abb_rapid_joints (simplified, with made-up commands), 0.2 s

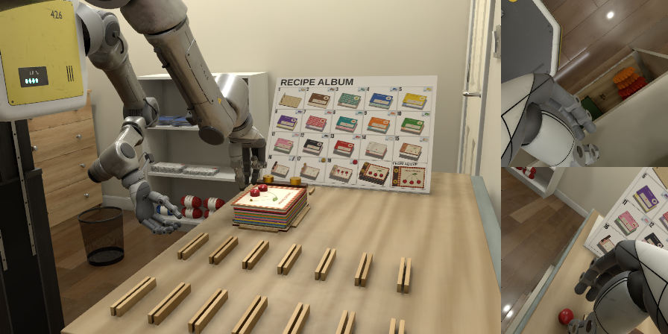R joints 100 19 -126 93 5 4 92, 519 157 902, 1 0 -100, 2 100 0, 32, tips 15 27 134, 26 74 135, 6 75 135, -11 43 71. L joints -14 51 -75 128 -36 -70 -93, 275 232 752, 94 0 -34, 34 1 94, 14, tips 16 -35 134, 25 -66 136, 6 -66 135, -11 -67 131. Torso joints 774. Base. Camera 913 -777 1198, -37 90 -25, 93 37 -4
T_ROB_R: MoveAbsJ [99.6,19.2,-125.8,92.7,5.4,3.5,91.7], v10, fine, tool0;
T_ROB_R: g_MoveTo 31.9;
T_ROB_R: Set_thumb [14.7,26.8,133.8];
T_ROB_R: Set_index [26.1,74.4,135.3];
T_ROB_R: Set_middle [6.4,75.2,134.8];
T_ROB_R: Set_ring [-10.6,43.4,71.3];
T_ROB_L: MoveAbsJ [-14.0,50.7,-74.6,127.6,-35.5,-70.3,-92.7], v10, fine, tool0;
T_ROB_L: g_MoveTo 14.2;
T_ROB_L: Set_thumb [16.0,-35.5,134.4];
T_ROB_L: Set_index [25.3,-65.7,135.7];
T_ROB_L: Set_middle [6.0,-66.0,135.4];
T_ROB_L: Set_ring [-10.8,-66.6,131.5];
Set_torso [773.5];
Set_base [0.0,0.0,0.0];

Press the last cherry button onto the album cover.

T_ROB_R: MoveAbsJ [98.8,19.0,-125.6,91.7,5.0,5.0,90.7], v30, fine, tool0;
T_ROB_R: g_MoveTo 31.8;
T_ROB_R: Set_thumb [15.0,27.5,133.8];
T_ROB_R: Set_ring [-10.6,43.4,71.4];
T_ROB_L: MoveAbsJ [-14.1,50.7,-74.6,127.5,-35.7,-70.2,-92.6], v10, fine, tool0;
T_ROB_L: g_MoveTo 14.1;
T_ROB_L: Set_thumb [15.9,-35.6,134.4];
T_ROB_L: Set_middle [6.0,-65.9,135.3];
Set_base [-0.1,-0.1,0.0];
